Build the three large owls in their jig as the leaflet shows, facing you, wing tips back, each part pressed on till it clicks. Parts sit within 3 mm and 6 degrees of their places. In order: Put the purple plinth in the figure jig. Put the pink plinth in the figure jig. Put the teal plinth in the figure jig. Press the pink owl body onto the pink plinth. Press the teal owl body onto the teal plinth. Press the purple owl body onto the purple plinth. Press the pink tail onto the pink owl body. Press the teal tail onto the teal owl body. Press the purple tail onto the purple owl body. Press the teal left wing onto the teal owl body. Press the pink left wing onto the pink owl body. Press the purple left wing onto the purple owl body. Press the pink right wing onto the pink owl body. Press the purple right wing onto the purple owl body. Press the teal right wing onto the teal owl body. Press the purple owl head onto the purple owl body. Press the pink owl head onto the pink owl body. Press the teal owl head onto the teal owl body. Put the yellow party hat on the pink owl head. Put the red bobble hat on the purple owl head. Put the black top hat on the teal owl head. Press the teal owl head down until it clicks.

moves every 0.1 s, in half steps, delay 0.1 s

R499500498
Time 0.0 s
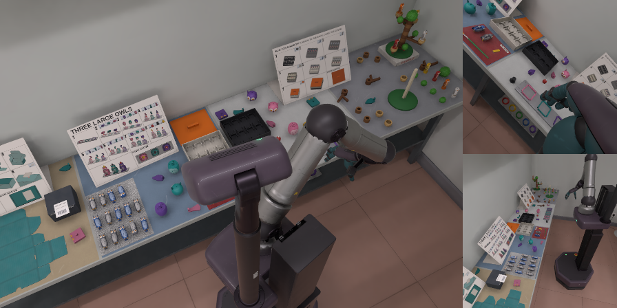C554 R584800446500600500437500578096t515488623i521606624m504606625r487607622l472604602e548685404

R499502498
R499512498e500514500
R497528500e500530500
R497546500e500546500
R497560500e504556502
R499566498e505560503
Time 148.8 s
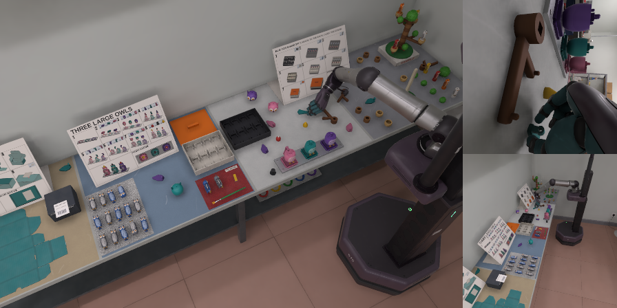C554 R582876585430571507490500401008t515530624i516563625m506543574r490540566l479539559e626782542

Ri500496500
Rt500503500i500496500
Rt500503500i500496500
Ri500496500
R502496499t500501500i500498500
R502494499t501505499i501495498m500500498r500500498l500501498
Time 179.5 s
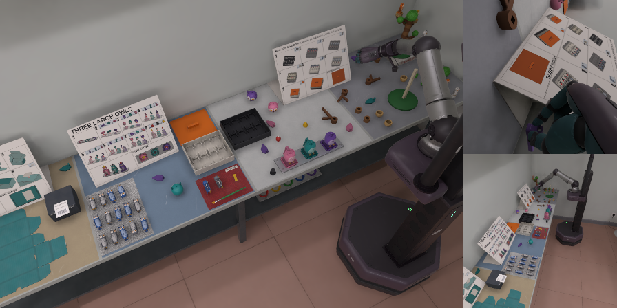C554 R653854655477571567405499468000t515536624i516556626m507545566r490542558l479541553e684764564

R469424387485558517500i501492498
R470438378483562521500m500500499r500501499
R467452375479564525500l500501499
R467464375475562530500
R469472377473560534500
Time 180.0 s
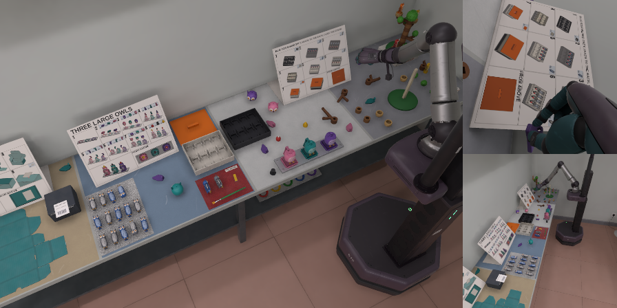C554 R647840630495577564403482514000t515536624i516556626m507545565r490542558l478541553e682732544

R471476380471560538500
R469480384471558541500
R469482387471556544500
R468486390470556546500
R468488392470554549500
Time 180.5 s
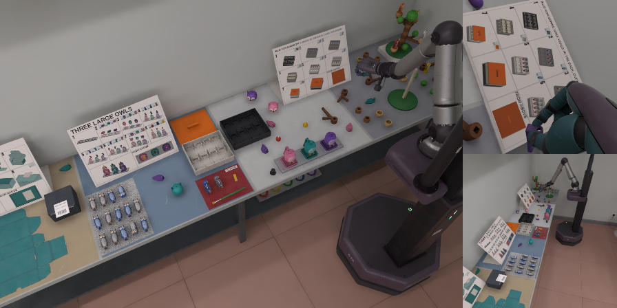C554 R640836606494587549425464555000t515536624i516556626m507545565r490543558l478541552e678722530

R468490395469554551500
R466494399469552551500
R464496401470552552500
R464498403470552552500
R463500405471554554500
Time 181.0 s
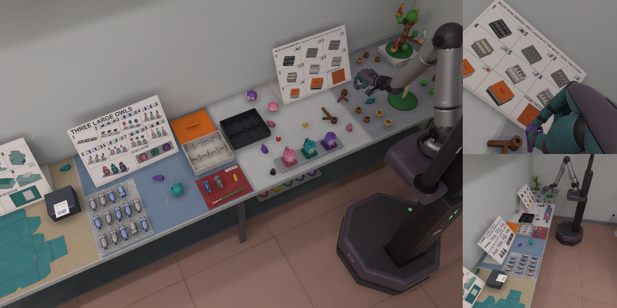C554 R633835587478591536462459583000t515536624i516556626m507545565r490543558l478541552e675718522

R459500407471556554500
R456504410473556552500
R455504411473558550500
R453506412476560547500
R449508413476564544500
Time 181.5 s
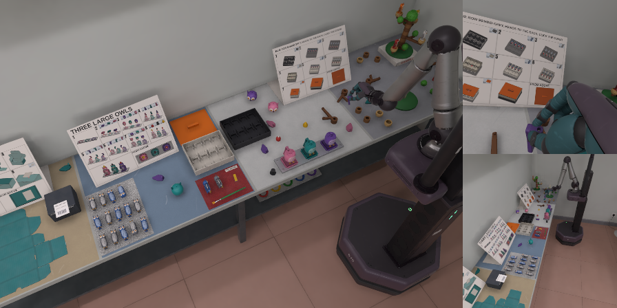C554 R623835568458585531511471595000t515536624i516556626m507545565r490543558l478541552e669717517

R447512414480568542500
R443512415481570538500
R440516418485574532500
R437520417488576527500
R432528418492578519500
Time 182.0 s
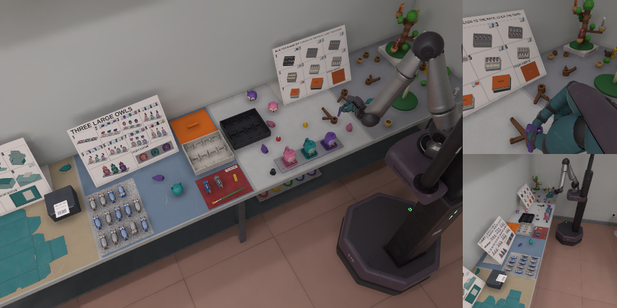C554 R610838550453576545564495577000t515536624i516556626m507545565r490543558l478541552e652722515

R431534420496580514500
R436550426499574506500
R446568438501562502500
R464576457502544499500
R481572477t500505499i501495498m500500501r500499501l500499501
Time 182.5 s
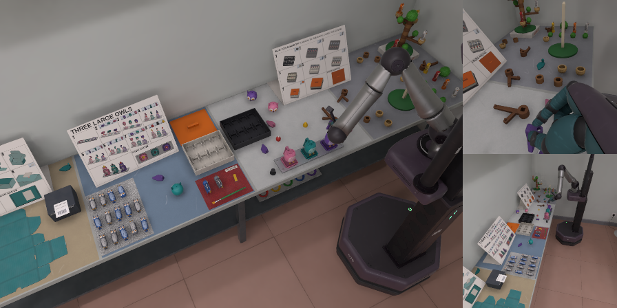C554 R598848537475574562592499538000t515536624i516556626m507545565r490543558l478541552e629740515

R494554489
R500532497m500499502r500499502l501499502
hold
hold
hold
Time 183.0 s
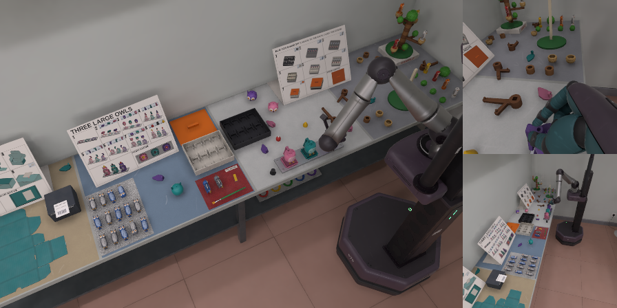C554 R597856536477574563594499534000t515535625i516556626m507544567r490541560l479540554e624746516

hold
hold
hold
R506498501
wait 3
R502500499
hold
hold
R500502497498504504500
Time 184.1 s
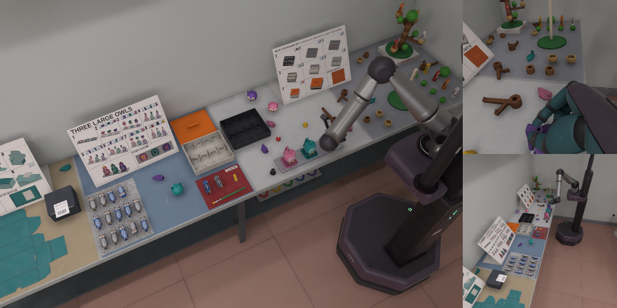C554 R598856536477574563594499535000t515535625i516556626m507544567r490541560l479540554e624746516

R499504498496506508500t501506498
R499506498496506508500
R501506502
R503506500
R504506502
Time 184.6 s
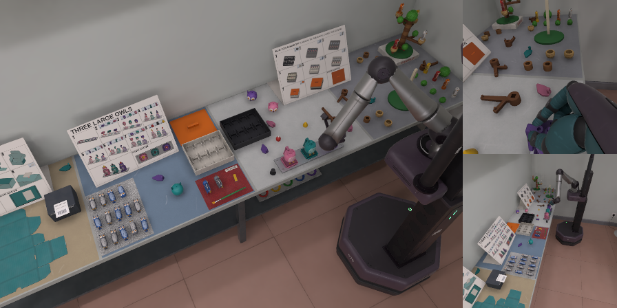C554 R597857536477575562595503532000t515536624i516556626m507544567r490541560l479540554e625746516

R503506500
R503504500
hold
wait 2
Rt501503499i500497499
Rt499500500i500499500
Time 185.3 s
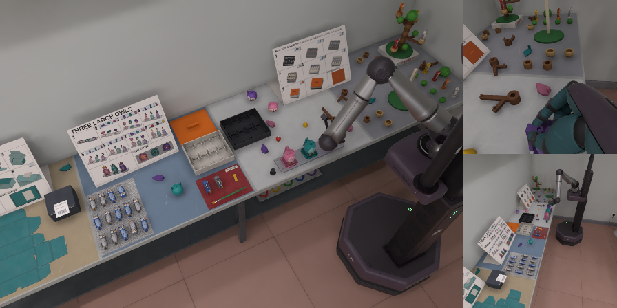C554 R597858536477575562595503532000t515536624i516556626m507544567r490541560l479540554e624747517

Rt500498500i500502500
Rt500496500i500504500
Rt500495500i499505500
hold
Rt500499500
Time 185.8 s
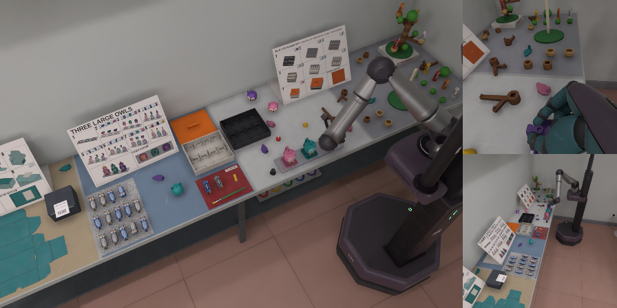C554 R597858536476575562595503532005t515531624i516560626m507544567r490541560l479540554e624747517

Ri500503500
R503498498503500500500
R503498498510498500500
R502496499513496497500m500500501r500500501
Rm500500502r500500502l500500502
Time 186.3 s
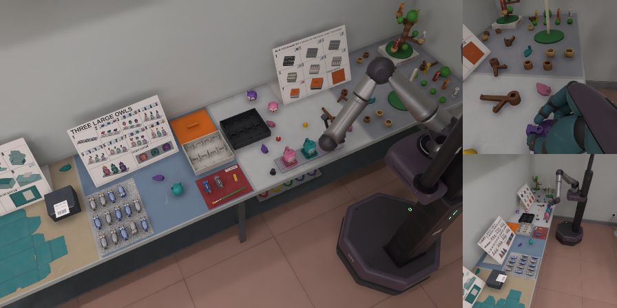C554 R597858536476574563595503532007t515531624i516562626m507544567r490541560l479540554e624747516

Ri499500500r500499504l500499504
Rm500500502r500499504l500499504
Rm500500502r500499503
Ri500499500m500500502r500500502
Rt500505500i501494500m499500504l500500501
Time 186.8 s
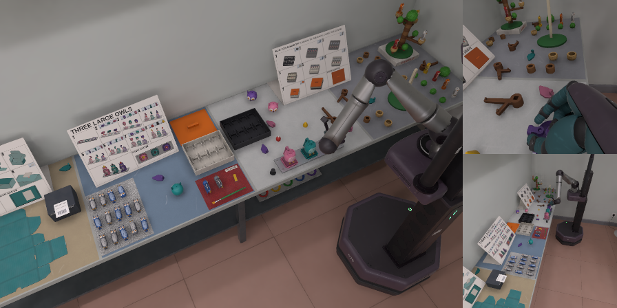C554 R597857536476571566594500534007t515531624i515563626m507543570r490540565l479539559e622748515

hold
R504498499501500502500t500505500i501493500
Rt500505500i501494500m500500501
Rt500502499i500496499
R502500499t501507498i501493497m500500499r500500499l500500499
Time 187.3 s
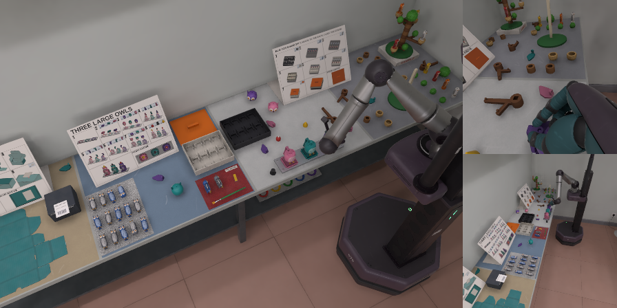C554 R597857536476571566594500534000t515535625i516557627m506543574r490540566l478539560e622748515

R502502499t501512496i502489495m500500497r500500497l501500497
Rt501514495i502488495
R503504500t501514495i502488495m500500497r500500497l501501497
Rm500500497r500500497l501501497
R503504500m500500497
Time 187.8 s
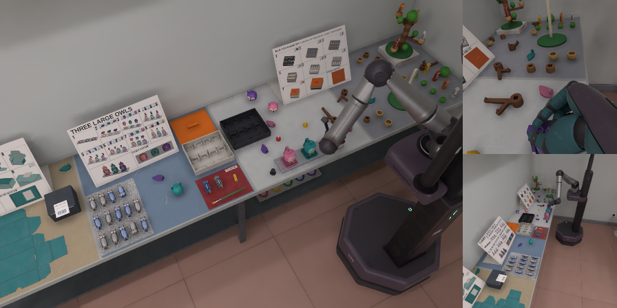C554 R597858536476571566594501534000t515537624i516555625m506544570r490540562l479540556e622749515

Ri502487496m500500497r500500497l500500498
hold
Rm500500497r500501497l500500498
hold
Ri502487495m500500497l500501498
Rr499501498
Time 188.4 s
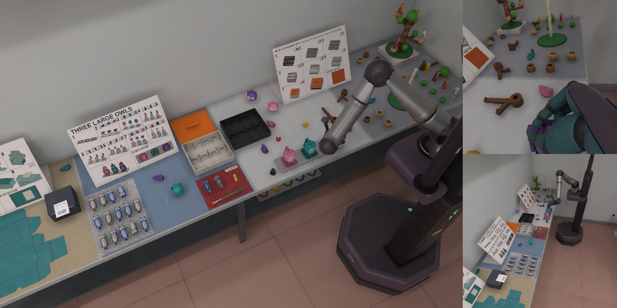C554 R597858536476571567594501534000t516537624i516555626m506544565r490541557l479541552e622749515

Rt500506498i501493498m500500499r500500499
R502498499t500501500i501500500m500500501r500500501l500499501
R502496499t500498500i500502500l500499501
R502490499t500496500i500504500
R503490500t500495500i499507500m500500502r500500502l501500502
Rt500495500i499507499m500500502l501499504
Rt500499500i499503500m500498504r500498504l500499503
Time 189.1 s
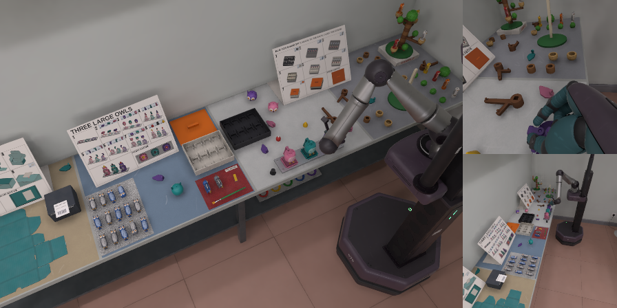C554 R597857536476571566594501534007t516531624i516562626m506544567r490541559l479540554e622748515

Rm500498504r500498504
Rm500499504l500500502
Rt499501500r500500502
R502492499t500499500i500500499m500500502r500500502
R502470499t500499500m500501502l500500502
R503446498t500499500r500500502
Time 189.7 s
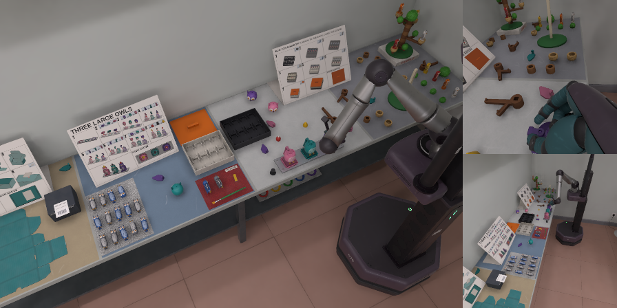C554 R597857537476571566594501534006t515531624i515563626m506542572r491539564l479539557e623748515

R503432498r500501501
R504434499m500501501l501500501
R503452500r500501501
hold
hold
